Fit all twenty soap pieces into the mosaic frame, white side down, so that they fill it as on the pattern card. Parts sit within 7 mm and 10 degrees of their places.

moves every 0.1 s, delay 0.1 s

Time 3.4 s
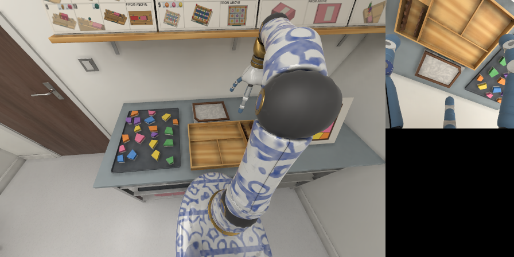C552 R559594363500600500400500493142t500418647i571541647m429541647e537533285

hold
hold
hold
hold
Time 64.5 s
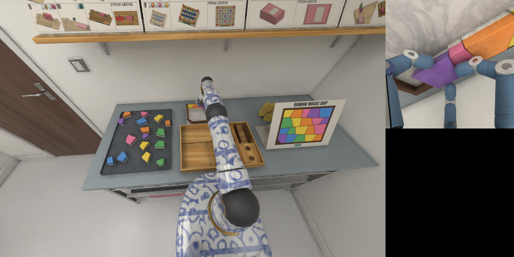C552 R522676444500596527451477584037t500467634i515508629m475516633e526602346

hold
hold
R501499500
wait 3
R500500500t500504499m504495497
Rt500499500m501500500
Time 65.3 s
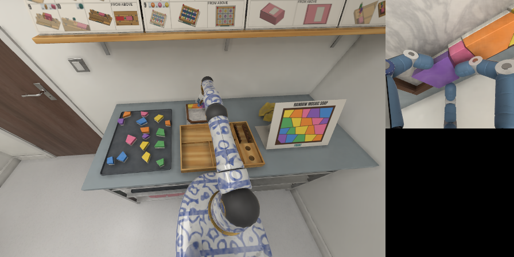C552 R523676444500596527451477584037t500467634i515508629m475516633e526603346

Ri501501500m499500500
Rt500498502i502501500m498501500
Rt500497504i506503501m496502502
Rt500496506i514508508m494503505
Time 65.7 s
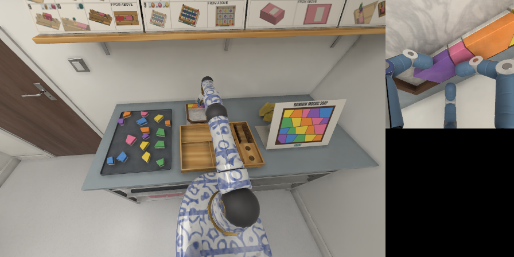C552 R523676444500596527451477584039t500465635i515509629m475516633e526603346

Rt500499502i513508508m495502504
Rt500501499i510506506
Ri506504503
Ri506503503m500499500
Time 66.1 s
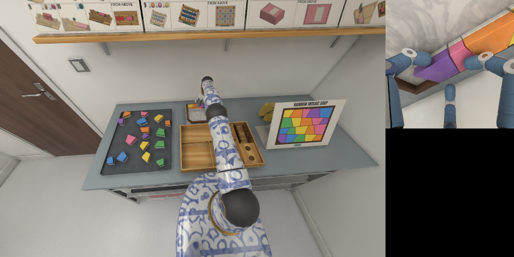C552 R523675444500596527451476584053t500463639i527516635m469519637e526603346

Ri506503503
R500501500i507503503
Ri507503503
R500501501
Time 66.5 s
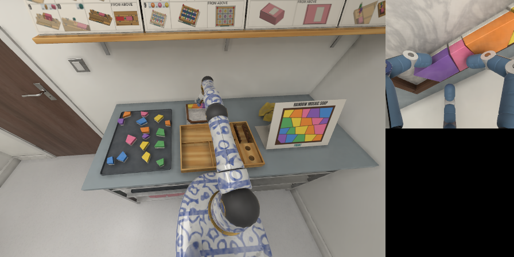C552 R523675444500596527451476584055t500464637i529518636m469518637e526602346

R499501502i506502503
Ri506502502
R499497500
R499489497
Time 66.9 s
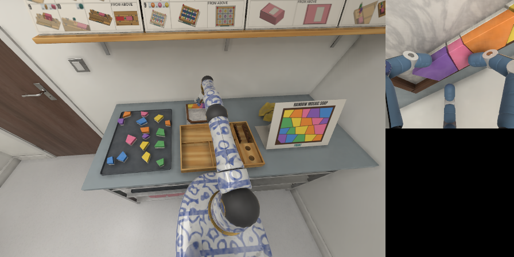C552 R522675444500596527451476584057t500464637i533519638m469518637e527604347

R492483492499502500500i500500501
R480484486497505501500i496498499
R465490479494508501500
R452494471491510502500
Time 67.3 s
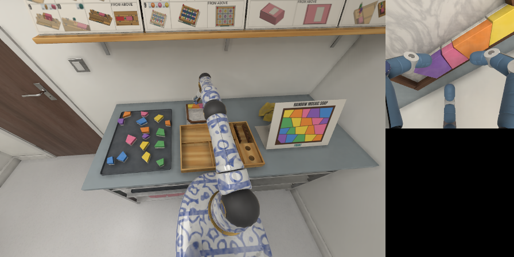C552 R516669440500597524455478587057t500464637i534519638m469518637e523596345

R444496465490512502500
R441498462490513502500
R443501463490512502500
R447505465490511501500
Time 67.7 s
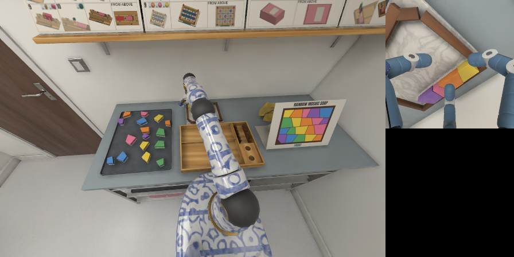C552 R493668425501599511472490595056t500464637i532518638m469518637e511591340

R457507472492510501500
R470506480494507501500
R484503488496504501500
R493501495
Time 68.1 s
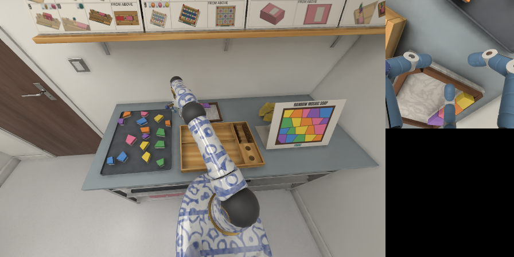C552 R477670414500600501484499599056t500464637i532518638m469518637e502593337

hold
hold
hold
B500501500
B500507500
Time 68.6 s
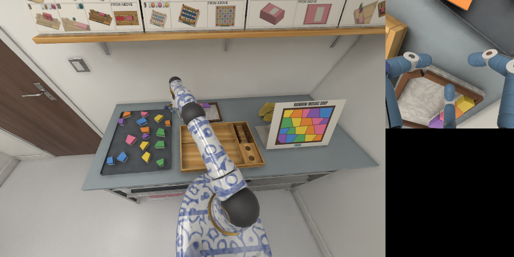C552 R476670413500600500485500599056t500464637i532518638m469518637e501593337

B500515500
B500522500
B499529500
B499536500
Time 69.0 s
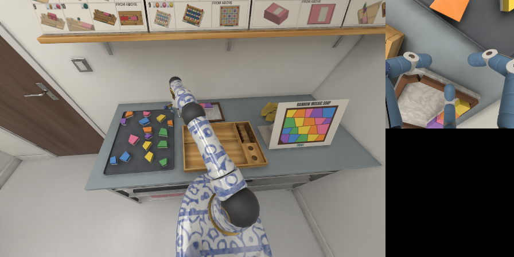C552 R476670413500600500485500599056t500464637i532518638m469518637e501593337

B499541500
B499545500
B499548500
B500550500
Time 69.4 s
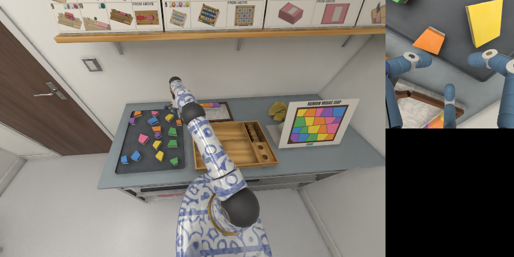C552 R476670413500600500485500599056t500464637i532518638m469518637e501593337

B500551500
B499549500
B499547500
B499544500
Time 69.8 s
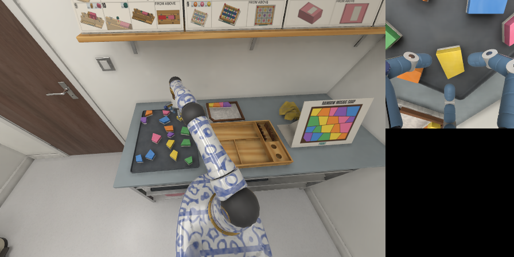C552 R476670413500600500485500599056t500464637i532518638m469518637e502593337

B499539500
B499533500
B500526500
B500519500
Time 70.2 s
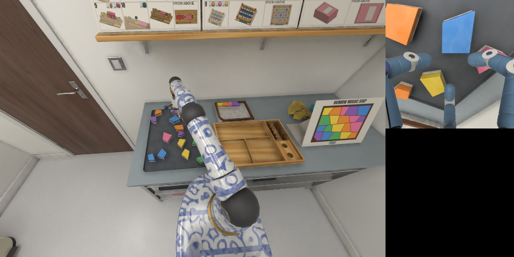C552 R476670413500600500485500599056t500464637i532518638m469518637e502593337

B500511500
hold
hold
hold
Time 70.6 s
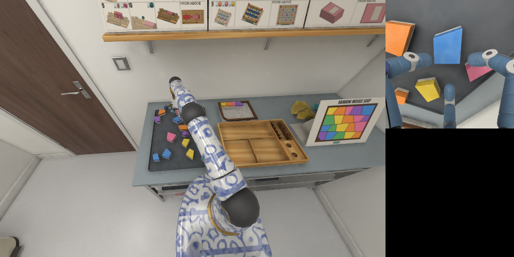C552 R476670413500600500485500599056t500464637i532518638m469518637e501593337

hold
R502507500t500499501i501501502m498501503
R504514500t500495506i503502505m496503506
R503517499i503502505
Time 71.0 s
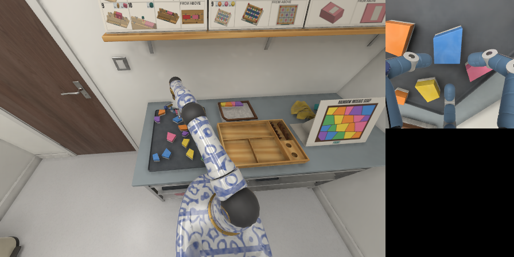C552 R476671413500600500485500599057t500464638i532518638m469518638e501594337

R502515499
R501514500
R500512500
R500508500
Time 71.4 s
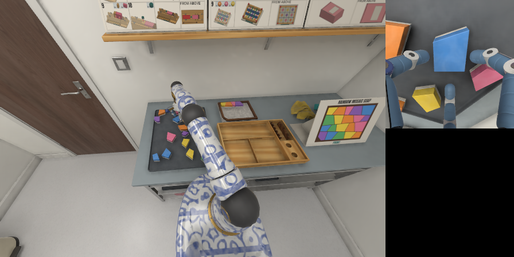C552 R477678413500600500485500599066t500459643i535520643m465521643e501596338

hold
hold
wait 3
R499499500
hold
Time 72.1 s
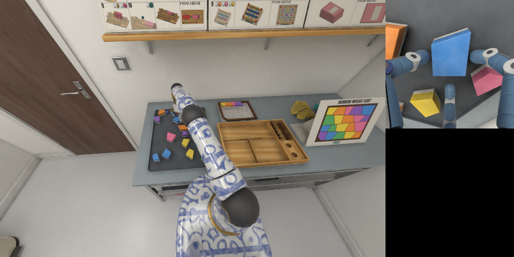C552 R477680413500600500485500599065t500459643i535520643m465521643e501597338

hold
hold
Rt500505495i495498494m505497494
Rt500512490i490495490m509494490
Rt500511492i498499499m502498499
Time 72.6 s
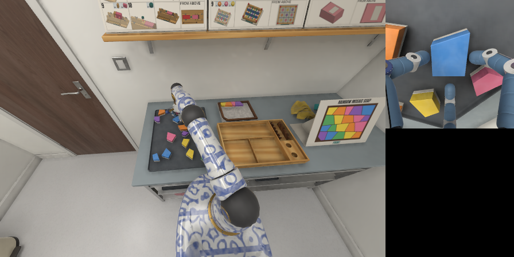C552 R477680413500600500485500599059t500462641i532519640m468519640e501597338

Rt500503499i499499502m501499502
Rt500501502i495495502m503498503
Ri490493498m507496499
Rt500503499i491494497m506497498
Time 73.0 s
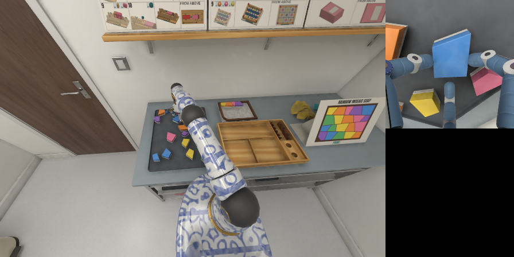C552 R477680413500600500485500599051t500466639i529518640m472516640e501597338

Rt500506497i494495496m504498497
Rt500506496
hold
Ri496493496
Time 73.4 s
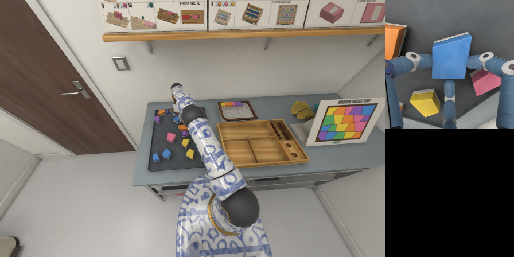C552 R477680413500600500485500599045t500467637i527519639m477513637e501597338

R500497500t500505498i494491492m502499495
R500491500t500509494i493491491m503498493
R500483500
R500475500
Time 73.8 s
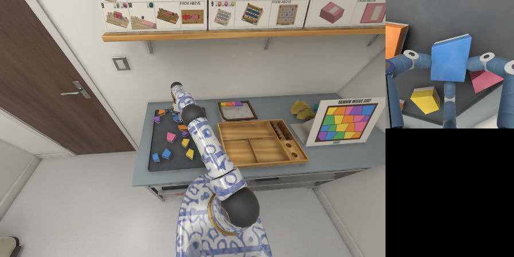C552 R477678413500600500485500599043t500467636i526518634m480512631e501596337

R504473502500502500500
R512476506501503500500
R523482512503506500500
R536487520505509500500i495490495
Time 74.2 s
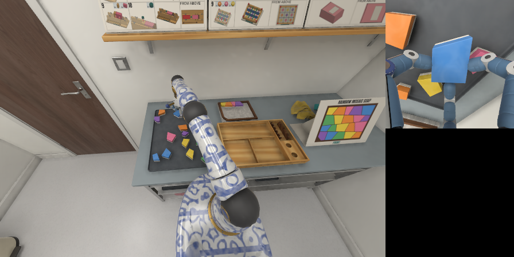C552 R480667415500600502488498599043t500467634i526519634m481511629e503592337

R547491526507511501500
R555494531508513501500
R559497532508514501500
R561500533508514502500
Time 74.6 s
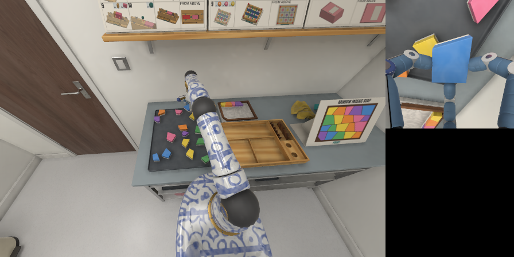C552 R501664427500599511506489599043t500467634i527519633m480511629e512589340

R559501532509514503500
R553502529508512503500
R542502523507510502500
R529502516505507501500
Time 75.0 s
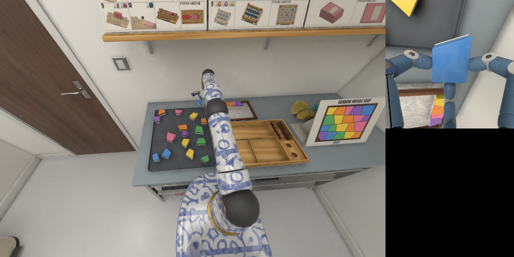C552 R525665440499598522525479594043t500467634i527519633m480511629e525595344

R517501510503504501500
R507500504502502500500
R501500501
Ri495489496
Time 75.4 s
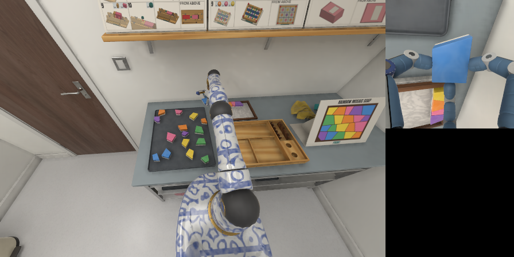C552 R531665444500597526531475592043t500467634i527519633m480511629e530599346

hold
B500498500
B500492500
B500482500
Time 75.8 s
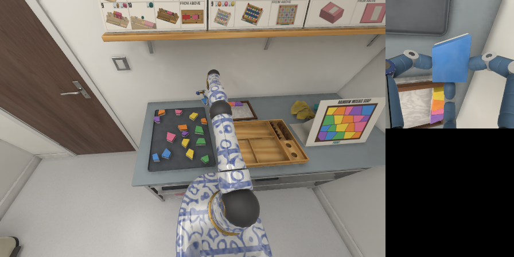C552 R531665444500596526530475592043t500467634i528518633m480511629e530598346

B501473500
B501465500
B500457500
B500450501
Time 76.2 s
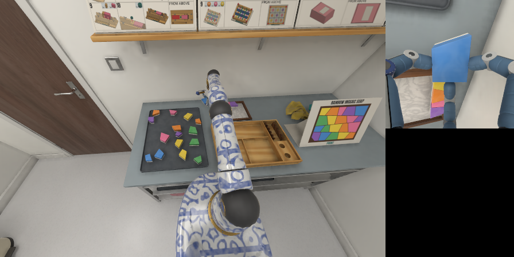C552 R531665444500596526530475592043t500467634i528518633m480511629e528598345

B501445500
B501442500
B501440500
B501439500
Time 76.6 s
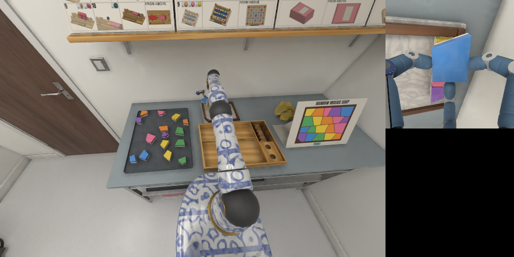C552 R531665444500596526530475592043t500467634i529518633m480511629e527598345

B501440501
B501443501
B501447500
B501453500
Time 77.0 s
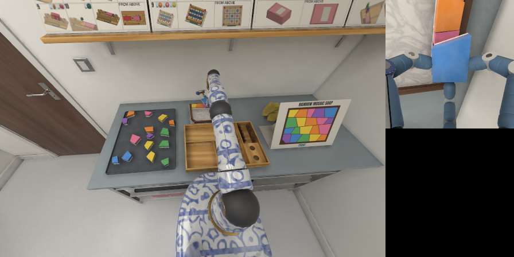C552 R531665444500596526530475592043t500467634i528518633m480511629e527598346

B500460500
B500469500
B500477500
B501486500
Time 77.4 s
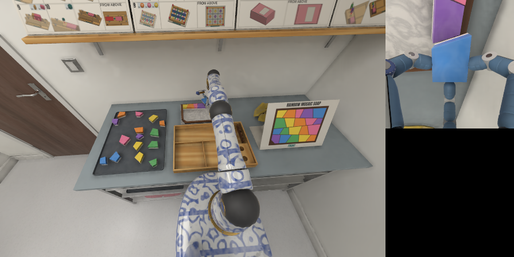C552 R531665444500596526530475592043t500467634i528518633m480511629e529599346

hold
hold
hold
hold
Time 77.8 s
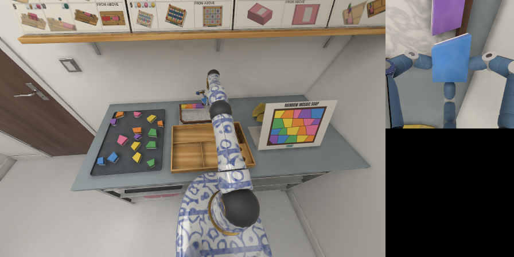C552 R531665444500596526530475592043t500467634i529518633m480511629e530598346

hold
hold
hold
hold
R500500500500500501500
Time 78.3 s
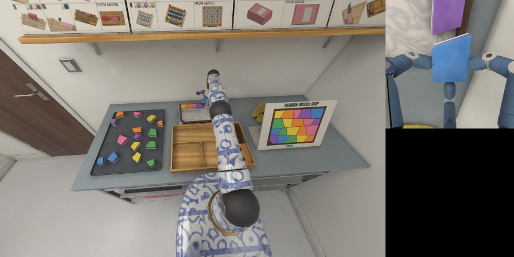C552 R531665444500596526530475592043t500467634i528518633m480511629e530598346

R500502499500501502500
R501505499500502504500
R501505499500503505500
R502505499500503504500
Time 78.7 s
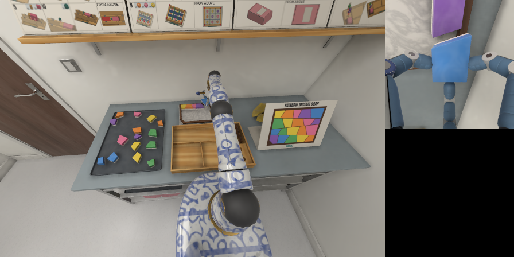C552 R531667443496596526533476591043t500467634i529518633m480511629e531598346

R502505500500502504500
R501504500500502505500
R502505500500503505500
R502505499500503504500
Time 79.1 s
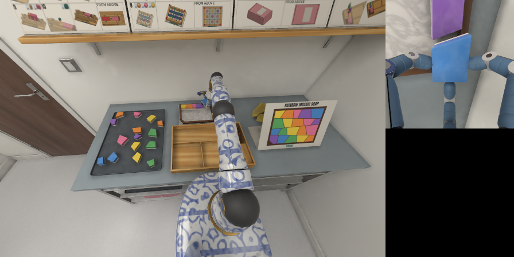C552 R531669443491596526538479590043t500467634i529518633m480511629e533598346

R501506499499502504500
R501505499
R501506499
R500504500
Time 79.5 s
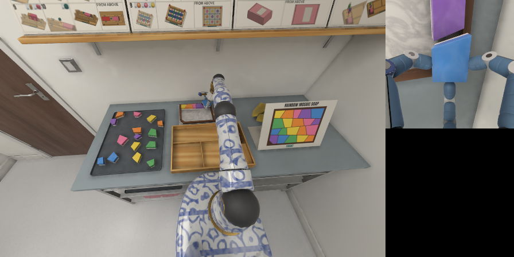C552 R532672443488596526541482589043t500467634i529518633m480511629e535600346

R499503500
R499503500
R499504499
R499505499
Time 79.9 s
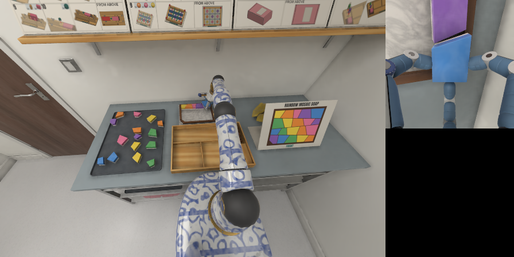C552 R531674443488596526541481589043t500467634i529518633m480511629e534601346

R500505500
R500505500
R500504500
R500504500
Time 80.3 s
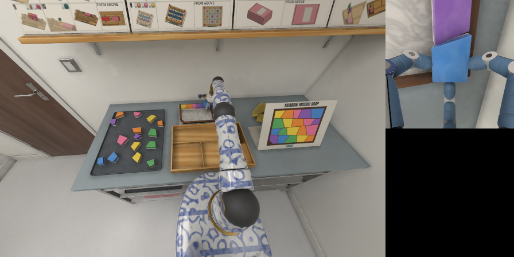C552 R531676443488596526541481589043t500467634i529518633m480511629e534601347

R501504501
R501503501
R501501501
hold
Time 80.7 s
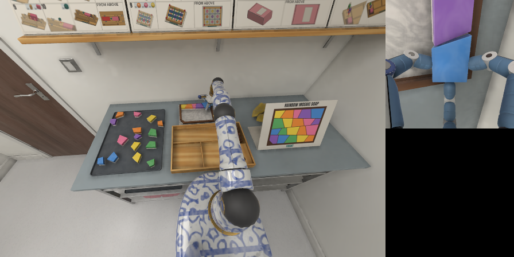C552 R531678443488596526541482589043t500467634i529518633m480511629e535603347

R500500500
hold
Rt500506497i495494498
Rt500502499i499498500
Rt500499501i500500501
Ri501501502m498501500
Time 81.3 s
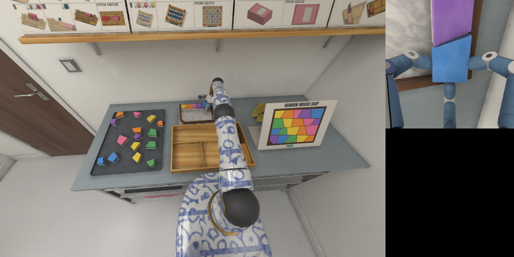C552 R531678443488596526541481589043t500467634i529518633m480511629e535604347

Rt500498503i502501503
Rt500497504i502501503m497502500
Rt500496505i504501505m496502500
Rt500498502i502500502m493504506
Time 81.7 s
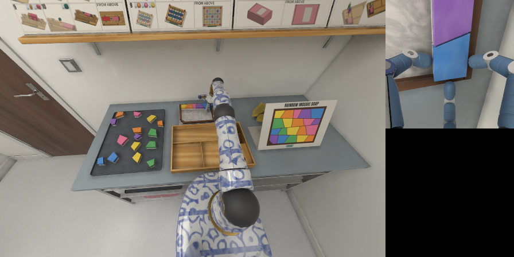C552 R531678443488596526541481589049t500464637i531520637m479512630e535604347

Rt500501499i500499501m492505508
Ri499498499m493504507
Ri499498499
Rm497502502
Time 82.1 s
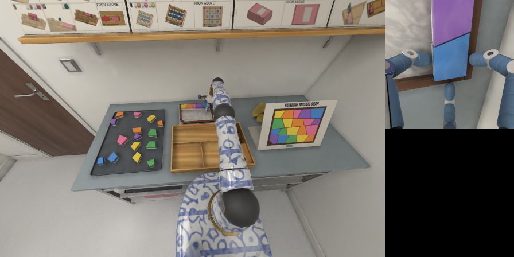C552 R531678443488596526541481589056t500464638i533520639m471517636e535604347

Rt500499500
R500500501
R500500502
R500499503
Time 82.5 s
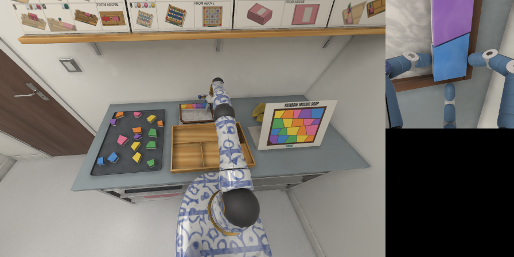C552 R531678444488596526541481589057t500463638i532519638m468518638e535604347

R500497502
R499490498
R495483495500498499500
R483481493500494498500
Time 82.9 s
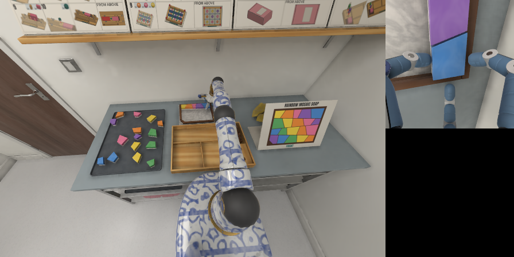C552 R531676444488596526541482589058t500463638i532519638m468518638e535605347

R469483491500489496500
R454485488500482494500
R443488484500478492500
R437494483499476492500
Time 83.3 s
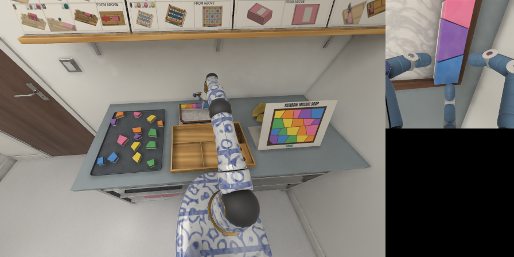C552 R519669440489596524525479595058t500463638i532519638m468518638e527594345

R436500482499475492500
R440504483499476493500
R449504485499479494500
R463504489499485495500
